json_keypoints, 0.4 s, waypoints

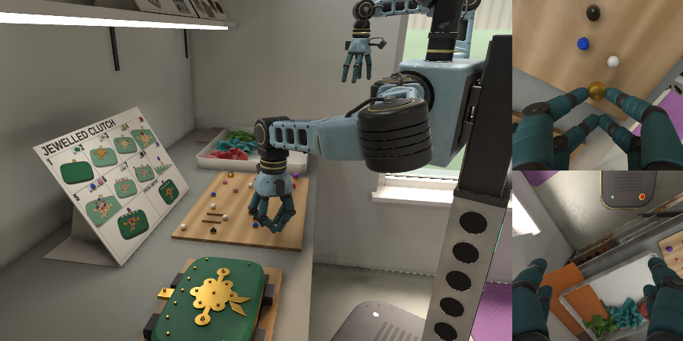R 365 -248 327, 0 0 -100, 0 100 0, 112, tips 19 -66 131, 19 66 131, -19 66 131, -19 -66 131. L 259 402 56, -2 1 -100, -53 -85 0, 17, tips 18 16 131, 19 -18 131, -19 -4 131, -19 7 131. Base. Camera -167 1001 476, 58 -73 -36, -78 -62 0
{"right": {"points": [365.1, -248.0, 447.0, 364.9, -313.7, 326.9, 364.9, -182.0, 327.1], "thumb": [18.6, -65.8, 131.2], "index": [18.6, 65.7, 131.2], "middle": [-18.6, 65.7, 131.2], "ring": [-18.6, -65.7, 131.2]}, "left": {"points": [261.5, 400.2, 175.7, 249.1, 386.0, 55.7, 268.6, 417.4, 55.7], "thumb": [18.5, 15.5, 130.9], "index": [18.6, -17.7, 130.7], "middle": [-18.6, -4.5, 130.9], "ring": [-18.6, 7.4, 130.7]}, "base": [0.0, 0.0, 0.000]}

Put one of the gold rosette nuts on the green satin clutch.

{"right": {"points": [365.1, -248.1, 447.1, 364.8, -313.7, 326.9, 364.8, -182.0, 327.2]}, "left": {"points": [257.0, 417.4, 207.9, 251.8, 406.7, 88.0, 256.1, 428.7, 87.9], "thumb": [18.5, 11.0, 129.6], "index": [18.6, -10.9, 128.7], "middle": [-18.6, 4.2, 127.0], "ring": [-18.6, -0.1, 127.4]}, "base": [-0.1, 0.1, 0.000]}
